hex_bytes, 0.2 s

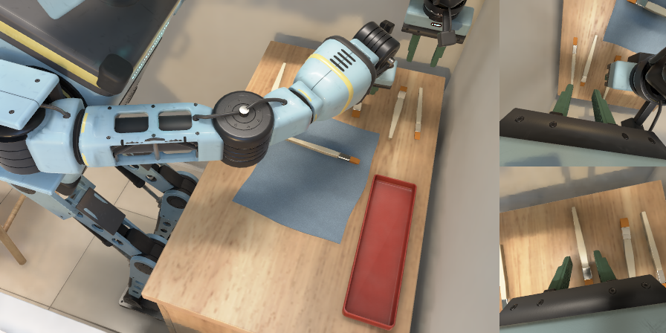R 249 729 785, 12 88 45, 96 0 -27, 41. L 342 608 741, 5 99 13, -94 0 35, 36. Base. Camera 771, -1 79 61, 100 1 0

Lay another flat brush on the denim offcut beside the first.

7AE7FF897800800800A07800800800800800800AC8800800800
